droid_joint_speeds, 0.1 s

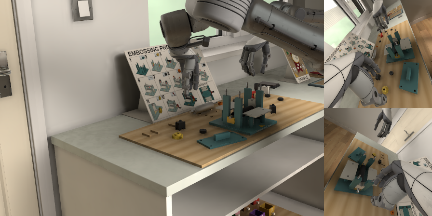R joints 79 64 -58 121 97 -62 6, 576 -104 946, -1 -3 -100, 36 93 -3, 32, tips 15 27 134, 25 75 135, 7 75 135, -11 75 131. L joints 118 87 -112 119 126 -42 -22, 569 279 956, 0 0 -100, -49 87 0, 62, tips 12 -12 134, 25 -90 136, 7 -90 135, -12 -90 131. Torso joints 555. Base. Camera -283 1229 1281, 69 -67 -29, -70 -71 -3

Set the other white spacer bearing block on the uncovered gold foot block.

[-0.03, 0.17, -0.08, 0.09, -0.41, -0.01, 0.78, 0.70, 0.000, 0.000, 0.000, 0.000, 0.000, 0.000, 0.000, 0.000, 0.000, 0.000, 0.000, 0.000, 0.00, 0.00, 0.00, 0.00, 0.00, 0.00, 0.00, 0.41, 0.000, 0.000, 0.000, 0.000, 0.000, 0.000, 0.000, 0.000, 0.000, 0.000, 0.000, 0.000, -0.001, 0.000, 0.000, 0.00]
